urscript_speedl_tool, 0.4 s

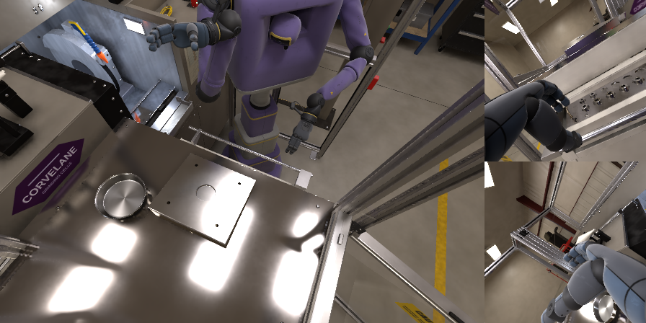R -147 360 502, -15 -17 -97, -99 5 15, 83, tips 17 -11 104, 26 92 107, 7 92 107. L 230 827 524, -30 90 -32, 24 40 89, 49, tips 17 -8 105, 26 -73 106, 7 -73 106. Camera 2013, 3 88 48, 100 -4 0

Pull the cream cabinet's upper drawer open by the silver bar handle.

speedl(in_tool([0.000, 0.000, 0.000, 0.00, 0.00, 0.00]), a=5) # right
rq_move(0) # right
set_thumb([0.000, 0.000, 0.000]) # right
set_index([0.000, 0.000, 0.000]) # right
set_middle([0.000, 0.000, 0.000]) # right
speedl(in_tool([-0.044, -0.006, 0.148, -0.12, -0.19, 0.28]), a=5) # left
rq_move(102) # left
set_thumb([0.000, 0.000, 0.000]) # left
set_index([0.000, 0.000, 0.000]) # left
set_middle([0.000, 0.000, 0.000]) # left
